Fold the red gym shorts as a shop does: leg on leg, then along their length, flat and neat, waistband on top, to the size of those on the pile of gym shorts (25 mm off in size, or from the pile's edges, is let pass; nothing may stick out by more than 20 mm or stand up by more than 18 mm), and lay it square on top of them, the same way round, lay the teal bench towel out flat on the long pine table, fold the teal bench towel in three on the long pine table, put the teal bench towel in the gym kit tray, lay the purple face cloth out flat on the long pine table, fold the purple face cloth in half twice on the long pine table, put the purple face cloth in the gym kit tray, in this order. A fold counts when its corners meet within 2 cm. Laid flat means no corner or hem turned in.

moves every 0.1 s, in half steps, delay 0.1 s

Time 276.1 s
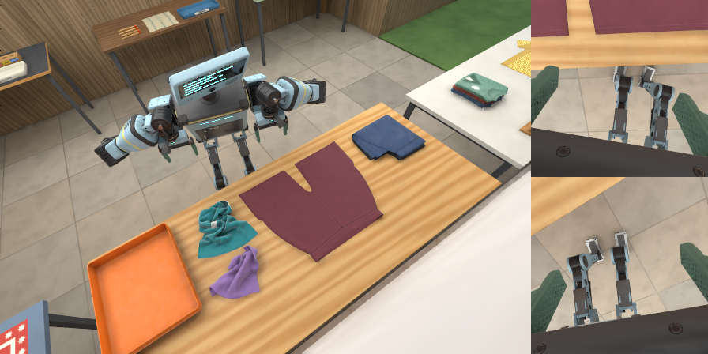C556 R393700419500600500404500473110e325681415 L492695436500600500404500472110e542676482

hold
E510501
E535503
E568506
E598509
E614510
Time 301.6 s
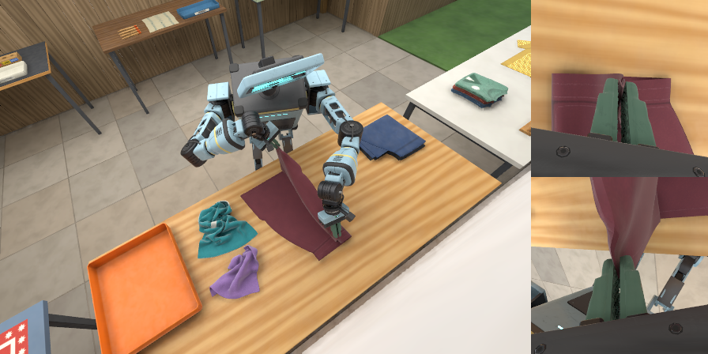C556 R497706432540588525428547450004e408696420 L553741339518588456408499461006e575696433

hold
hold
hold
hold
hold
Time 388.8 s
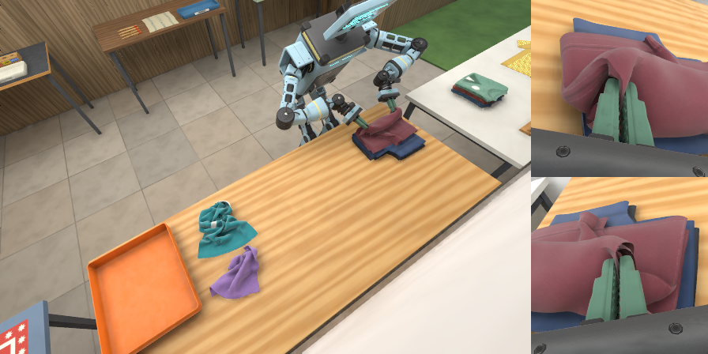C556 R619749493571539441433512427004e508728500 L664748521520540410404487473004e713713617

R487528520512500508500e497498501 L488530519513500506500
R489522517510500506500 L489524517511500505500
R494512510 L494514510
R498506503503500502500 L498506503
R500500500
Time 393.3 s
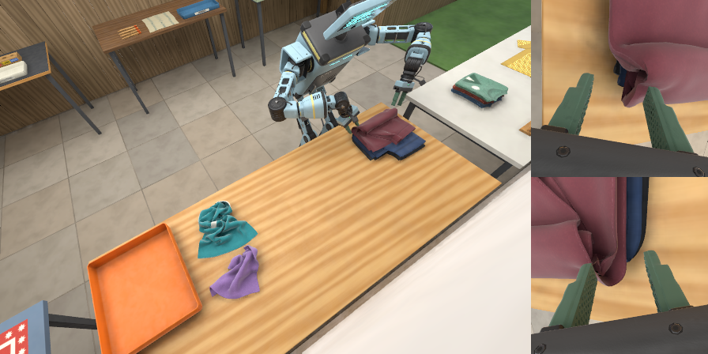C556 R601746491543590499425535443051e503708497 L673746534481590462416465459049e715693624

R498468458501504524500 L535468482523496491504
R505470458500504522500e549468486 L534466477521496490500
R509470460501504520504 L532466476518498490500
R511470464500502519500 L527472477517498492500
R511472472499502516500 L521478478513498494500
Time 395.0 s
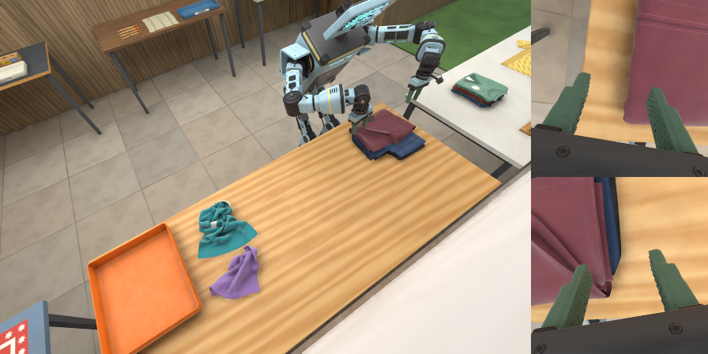C556 R603735477518598500417515447055e519699493 L684735526492598484415485450055e709685609

B505486499
B507480499
B509475498
B510472498
B511469498
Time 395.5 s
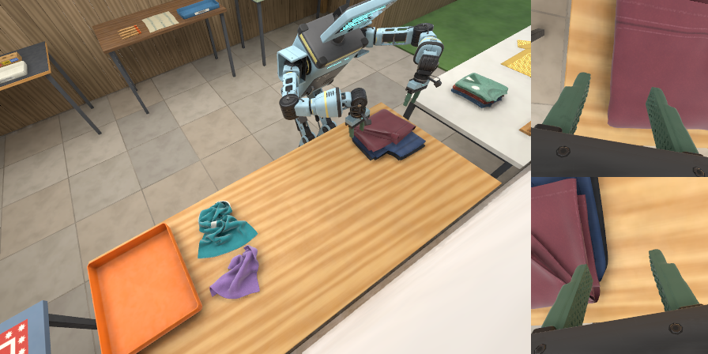C556 R596734469518598499416515447055e512699484 L677735518492598484415485450055e701685599

B512466499
B513464498
B513463498
B513464498
B512466498
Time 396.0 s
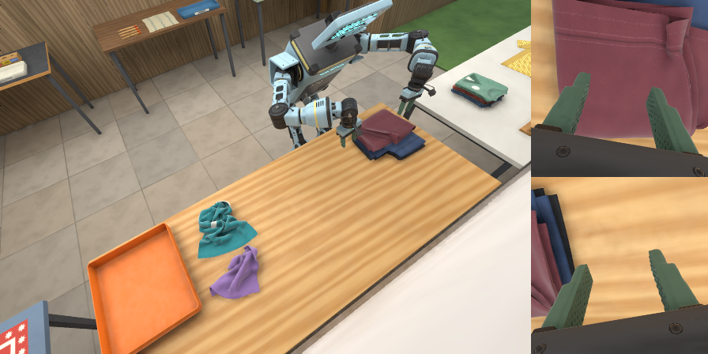C556 R583735452518598499416515448055e498699468 L664735501492598484414485451055e688685582

B511469498
B510472499
B509475499
B507480499
B505485499
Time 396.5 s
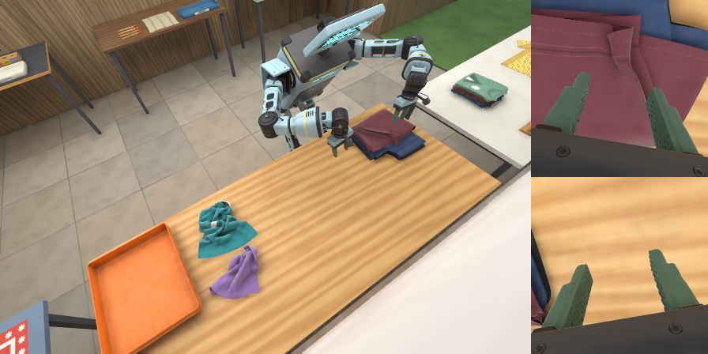C556 R571735439518598499416515448055e488699456 L653735487492598484414485451055e679685569

B503491499
B503496500
B511497500
B525494500
B538490500
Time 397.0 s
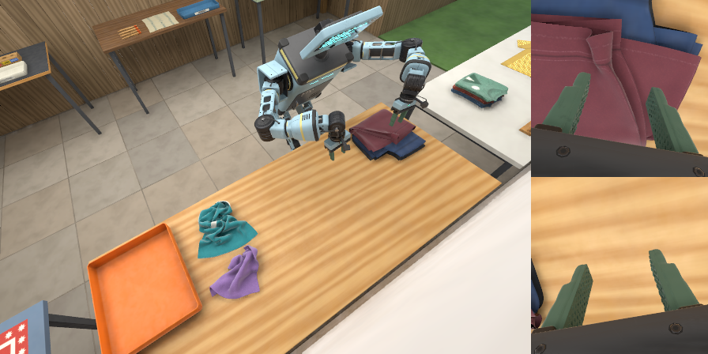C556 R570734435518598499416515448055e487699450 L651734483492598484414485451055e679685563

B542489500
B537490500
B522494500
hold
hold
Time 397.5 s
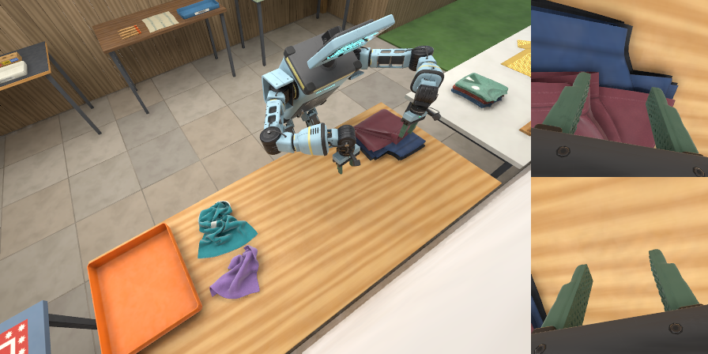C556 R575735416518598500416515449055e492699435 L657735464492598485414485451055e683685547

hold
hold
hold
hold
hold
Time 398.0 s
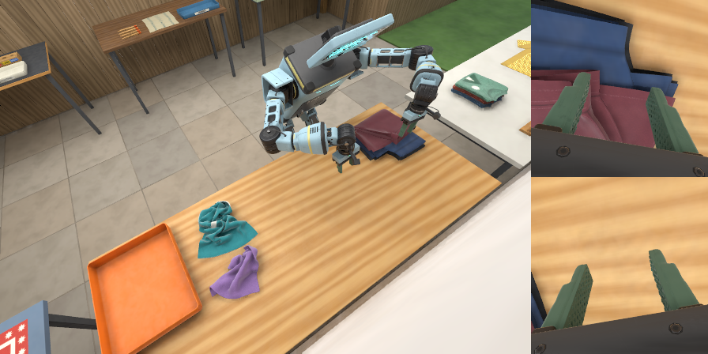C556 R575735417518598499416515449055e492699435 L656735465492598484414485451055e683685548

L506502509501508498500
L514506516502518497503
L517506522505522496500
L516504524505524496496
L519506523503528495500
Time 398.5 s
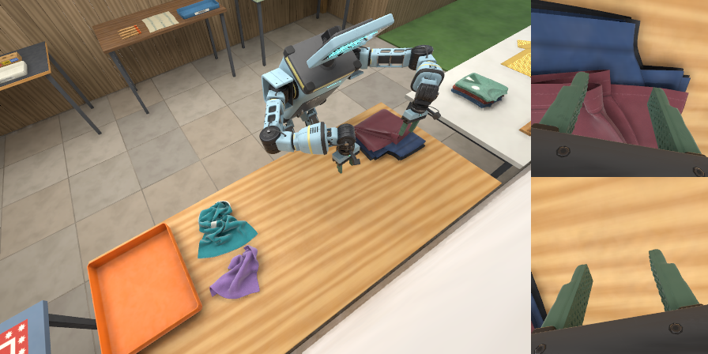C556 R575735418518598499416515449055e492699435 L659736469492599487408488462057e684686551

L521508523503528495500
L520508524506530494500
L520508524506532494500
L517508522506532494500
L516508524506532494503e504498512
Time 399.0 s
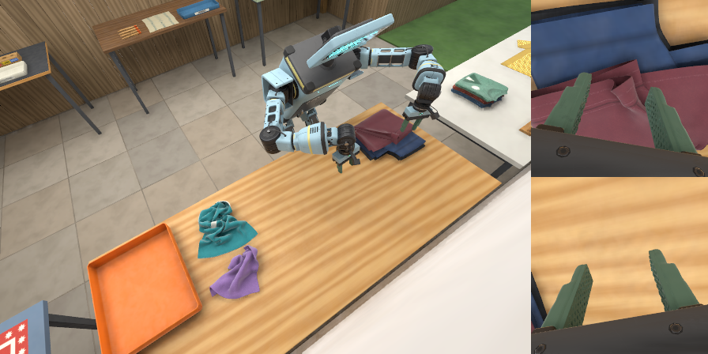C556 R575735418518598499416515449055e492699435 L664738475494600493401494489053e686688554

L516508524506534494500e503494511
L515508521506536494494
L510510518506536494500
L509508512504536493495
L507514511503536495500
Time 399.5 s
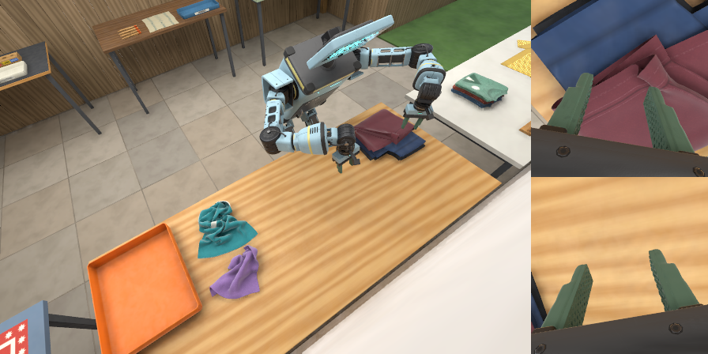C556 R575734417518598499416515449055e492699435 L668740481499600499402499522048e687688556

L507514511501534498500
L505512510500534500500
L506514509500534500500
L505514508500534500500
L505512508500534500497e503504507
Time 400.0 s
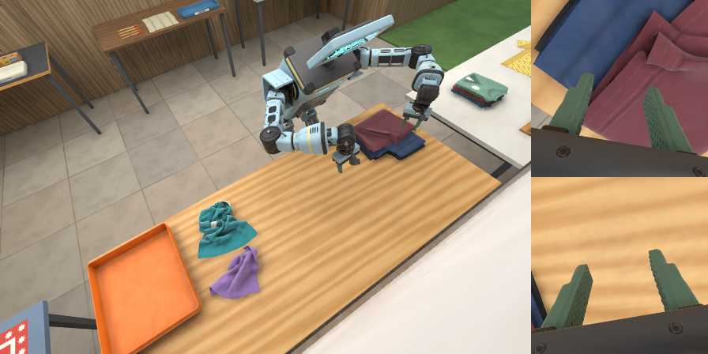C556 R575735418518598499416515449055e492699435 L670744484500600500415500552048e688691559

L503512507500532500507e503502507
L503516507500530500500e503502507
L504518505500528500500
L503512502500526500500
L502510501500522500500
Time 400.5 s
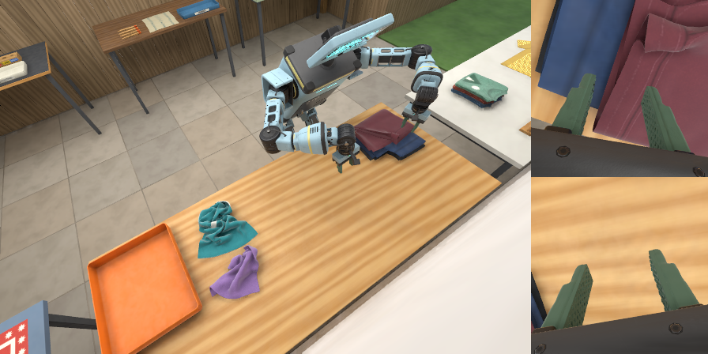C556 R575735418518598499416515449055e492699435 L671747485500600500433500574045e689692560

L499510502500520500500
L499508502500512500503
hold
hold
L500498500500500500496
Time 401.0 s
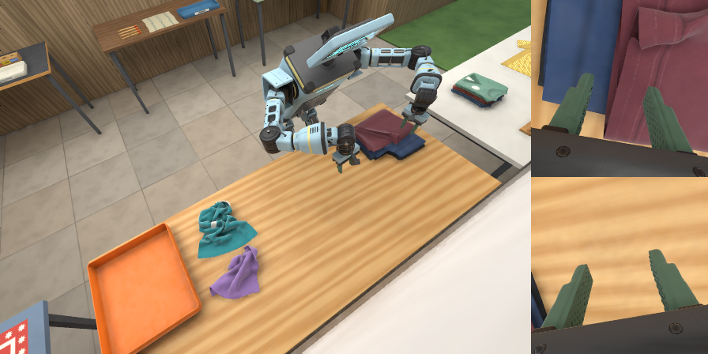C556 R575735418518598499416515449055e492698435 L671749485500600500442500582048e689693561

hold
hold
hold
E508501
E530504
E555509
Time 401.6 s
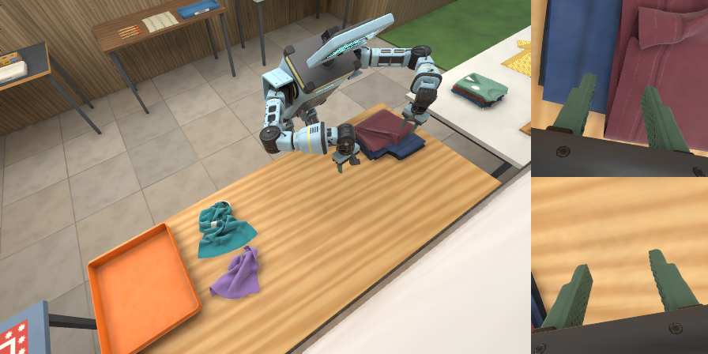C556 R575735418518598499416515449055e492698435 L671749485500600500442500582044e689692561

E568511
E558510
hold
hold
hold
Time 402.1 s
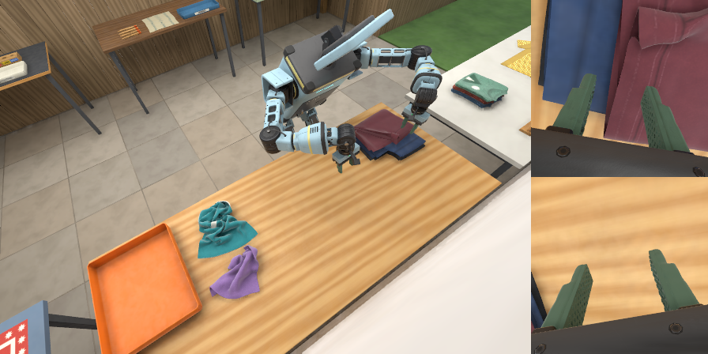C556 R575735418518598499416515449055e492698435 L671749485500600500442500582044e689692561

hold
hold
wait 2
L498510501
L497520503500498500500
L498528504500496500500
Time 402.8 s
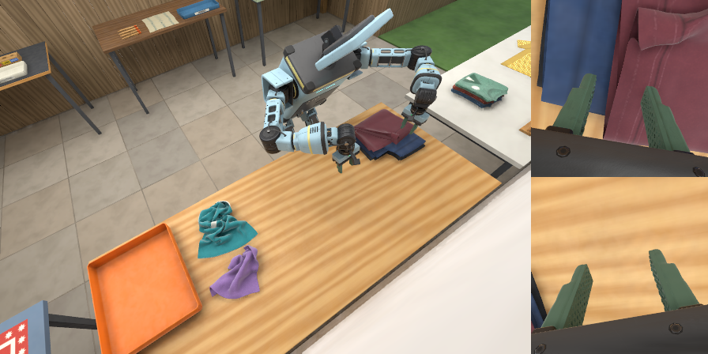C556 R575735418518598499416515449055e492698435 L670751486500600500442500581044e689693561

L498530504500496500500
L498532504
L500532503500498500500
L501530502
L500524500
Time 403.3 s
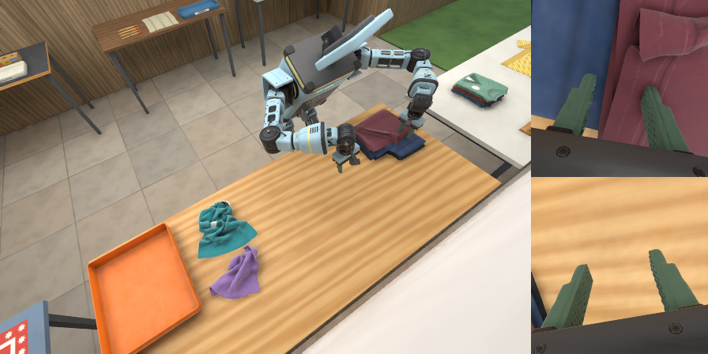C556 R575735418518598499416515449055e492698435 L670759486500600500440500580044e689697561

L500514500
hold
hold
L498512501500500500494
L498512501500500500489
L498512501
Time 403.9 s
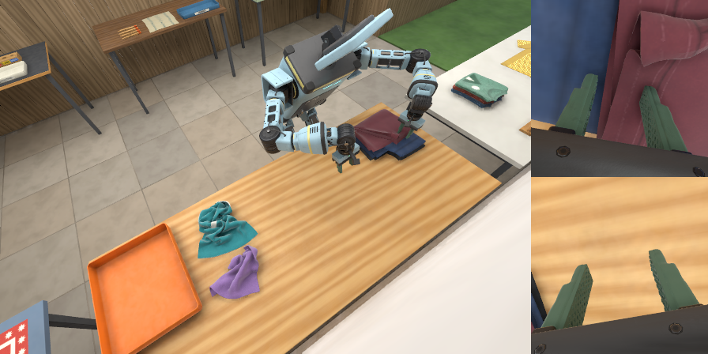C556 R575734418518598499416515449055e492699435 L670759487500600501440499580034e689698561

L502512499499500498493
hold
L502512499499500498494
hold
L502512499497500500490
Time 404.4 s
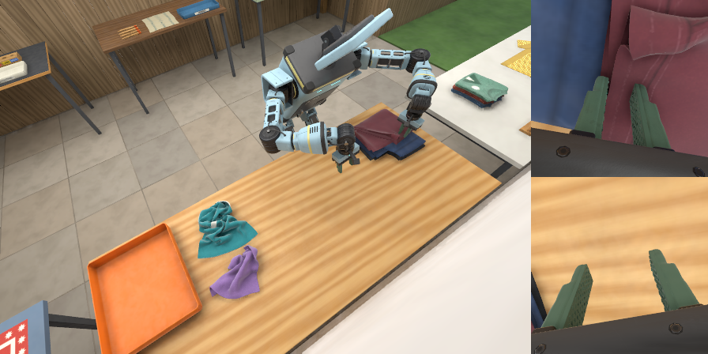C556 R575734418518598499416515449055e492698435 L669759487500600501440499580023e689698561

hold
L500512500499500498496
L498512501
L497512503500500500495
hold
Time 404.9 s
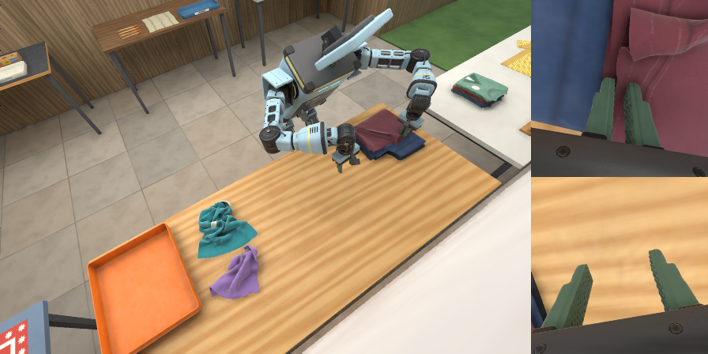C556 R575734418518598499416515449055e492698435 L669759487500600500440500580004e689698561

L500510500500498500495
L500510503e500496500
hold
hold
hold
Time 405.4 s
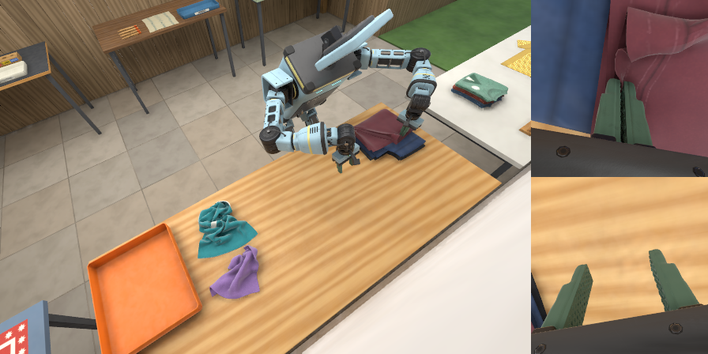C556 R575734418518598499416515449055e492699435 L669759487500600500439500580002e689697561

L501504502500500500514
L501498502500500500519
L501494502
L502492499504502502511
L503492495510502505500
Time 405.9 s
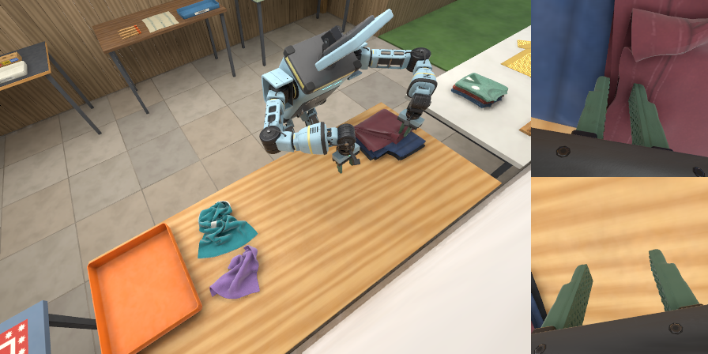C556 R575734418518598499416515449055e492699435 L669758487500600501440499580032e689696561

L503496492515500508511
L505498493518500511500
L505500496518500511503
L503502497514500509500
L500506500508500506500
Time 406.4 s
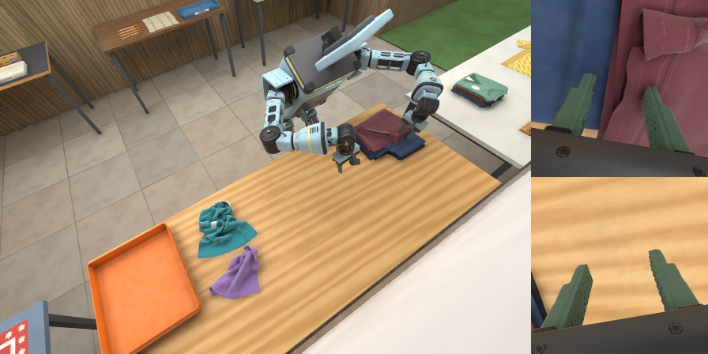C556 R575735418518598499416515449055e492699435 L670758486491598515441482579046e687697554

L500512500504500502500
L500516500
hold
L500504500
hold
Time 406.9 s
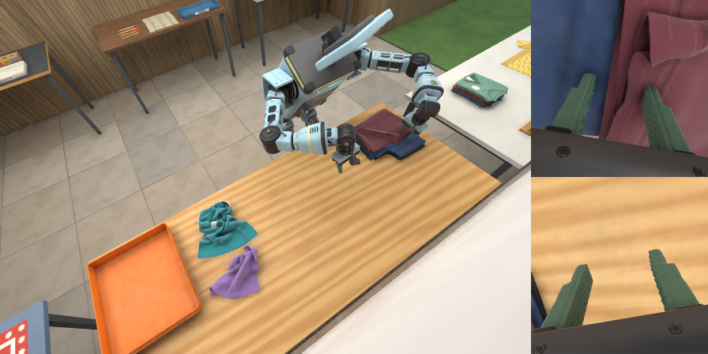C556 R575734418518598499416515449055e492699435 L670760486490598517441480578046e687698553

hold
L500504500504500502503
L500504500508500506495
L500502500509500508500
L498502501510500505491
L498502504508500503500
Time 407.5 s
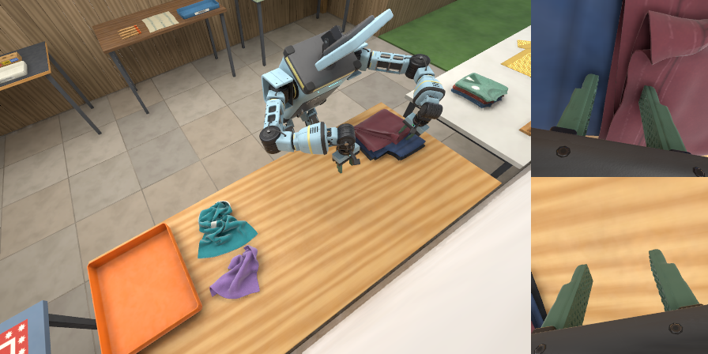C556 R575735417518598499416515449055e492699435 L670760486486596523442473577036e685699550

L498502504507500505493
L498502504507500505500
L498502504508500503492
L498502504510500505500
L498500504508500506495e495496491
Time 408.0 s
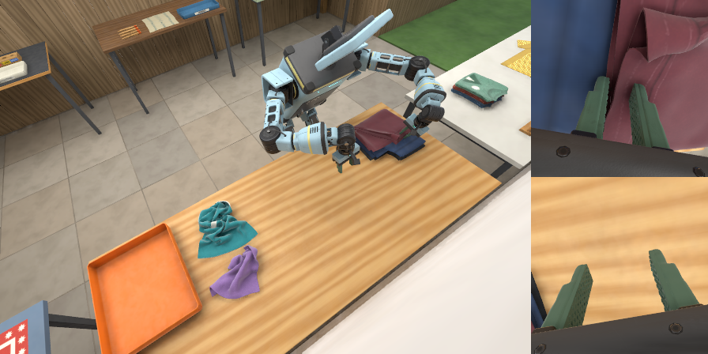C556 R575735418518598499416515449055e492699435 L670760487482594530443465574021e684700547

L498500504508500506500
L498498504508500503493
L497498503507500502500
L497498503505500503497
hold
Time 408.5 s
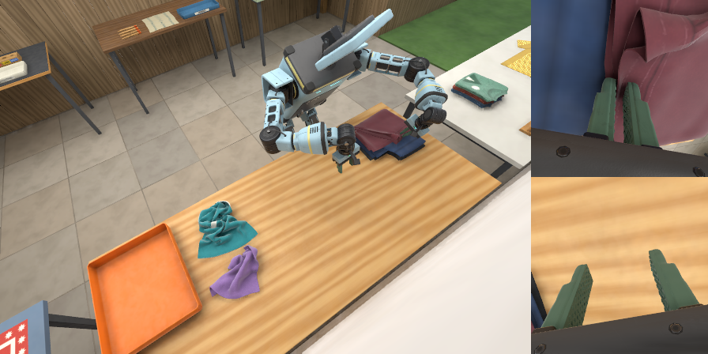C556 R575735418518598499416515449055e492699435 L669759488478591536444458572003e683699544

L500500503501500502504
hold
L500500500501500502495
hold
L499500498500500500500
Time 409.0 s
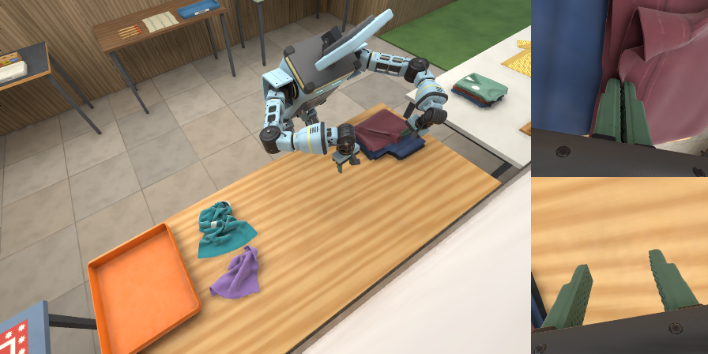C556 R575735418518598499416515449055e492699435 L669759488477590537445456571002e683700544

hold
hold
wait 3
L500496497493500495500
L500490494484500490500
L502490493482500489500
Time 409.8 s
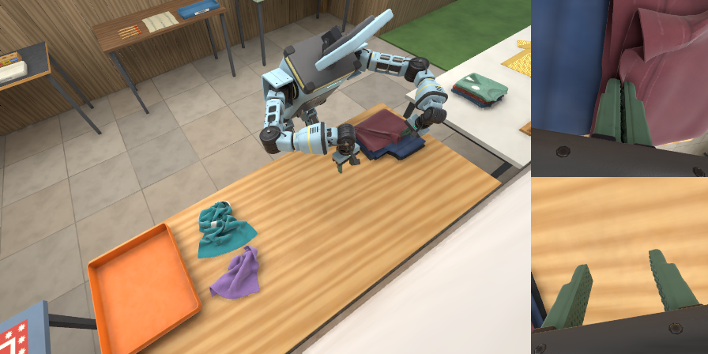C556 R575735417518598499416515449055e492699435 L669758487481593532443463574002e684699546

L504492489485500492500
L504496486490500495500
L502498485
L503500479
L503500476
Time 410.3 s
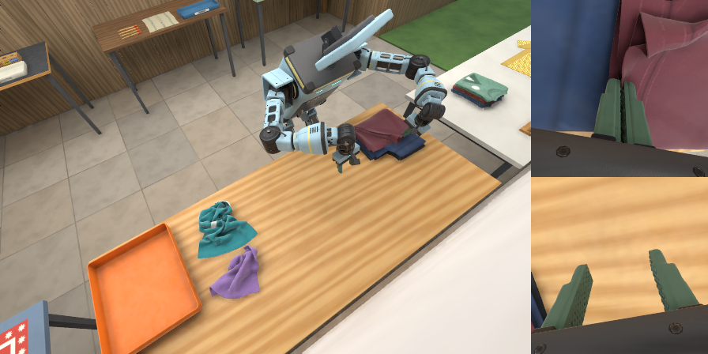C556 R575735418518598499416515449055e492699435 L670757484484595525442470576002e684698546

L505500475
L506500473
L507500475
L507500478
L504500486
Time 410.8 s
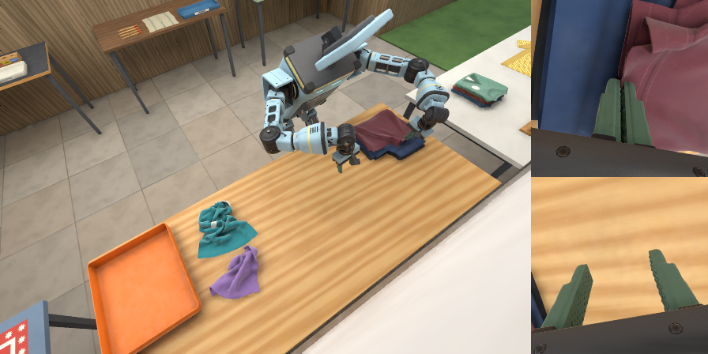C556 R575735418518598499416515449055e492699435 L671757477484595526442470576002e680698540

hold
hold
hold
R515500511499492498497
R528502523495486497493
R539504530493482495500
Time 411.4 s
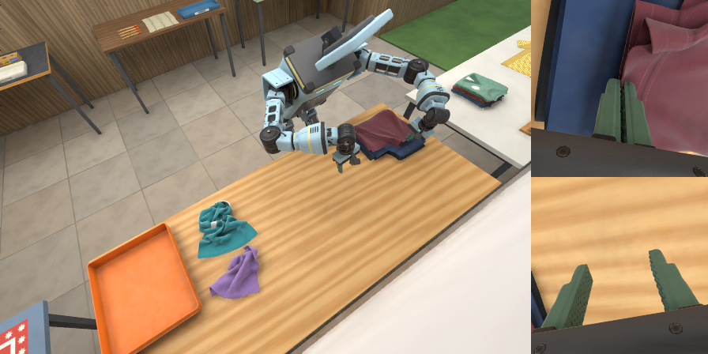C556 R577735419519598499418515445048e494699435 L671757476485595525442470576002e680698540

R542504530493480495496
R545502533493478495500
R546502537493476495496
R550504539493476495500
R550508539493474495495e533498501
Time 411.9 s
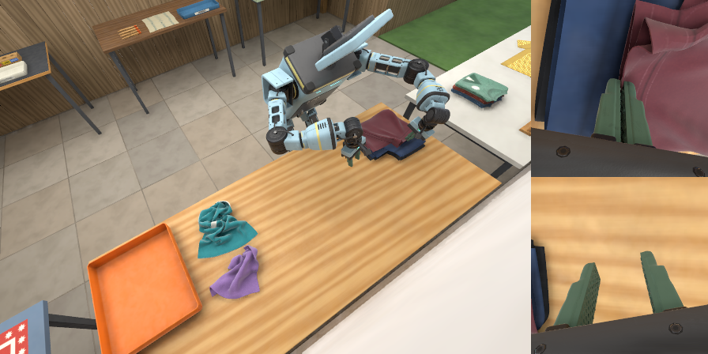C556 R589735428524597497431514429040e502700435 L671757477485595525442470576002e680698540

R550508539490474495500
R550504539489472494496
R552508542492472494500
R557508541492472494495
R558506537492470494500
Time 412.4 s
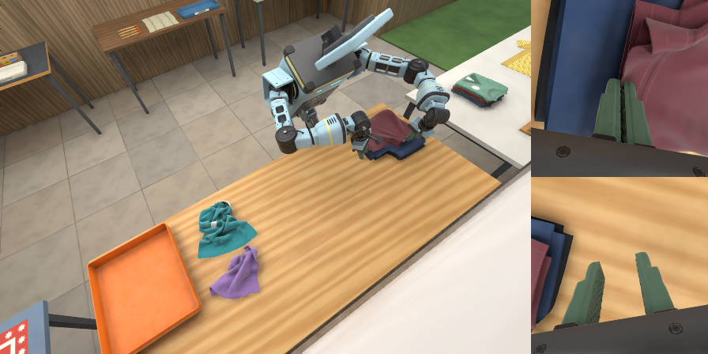C556 R603737439529596496452511413026e513701435 L671757477485595526442470576002e680698540

R558506537491470492495
R558510537492470491500
R557514538494470490496e539508508
R558512537495472488500e538508510
R558506537497472487495e539512511
